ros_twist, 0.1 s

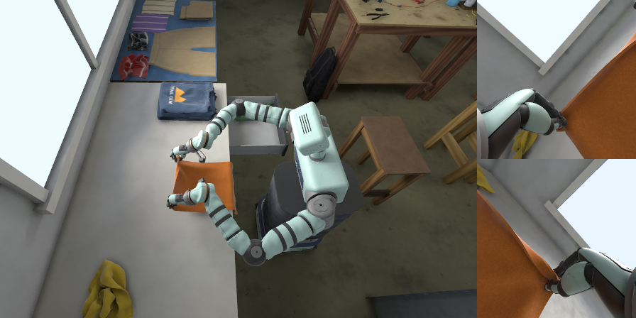R 717 -103 925, 29 0 -96, 96 1 29, 1, tips 13 30 105, 18 42 105, 5 46 107. L 717 128 927, 29 0 -96, -96 0 -29, 0, tips 10 -39 103, 17 -34 102, 2 -41 107. Base. Camera 523 527 1932, -9 -53 -85, -100 7 6

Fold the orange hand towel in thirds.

right_twist: {linear: {x: 0.117, y: 0.001, z: -0.058}, angular: {x: -0.01, y: -0.03, z: 0.00}}
right_gripper: {position: 0.000}
right_thumb: {thumb_x: 0.000, thumb_y: 0.000, thumb_z: 0.000}
right_index: {index_x: 0.000, index_y: 0.000, index_z: 0.000}
right_middle: {middle_x: 0.000, middle_y: 0.000, middle_z: 0.000}
left_twist: {linear: {x: 0.111, y: -0.002, z: -0.051}, angular: {x: 0.01, y: -0.04, z: -0.01}}
left_gripper: {position: 0.000}
left_thumb: {thumb_x: 0.000, thumb_y: 0.000, thumb_z: 0.000}
left_index: {index_x: 0.000, index_y: 0.000, index_z: 0.000}
left_middle: {middle_x: 0.000, middle_y: 0.000, middle_z: 0.000}
cmd_vel: {linear: {x: 0.000, y: 0.000}, angular: {z: 0.00}}
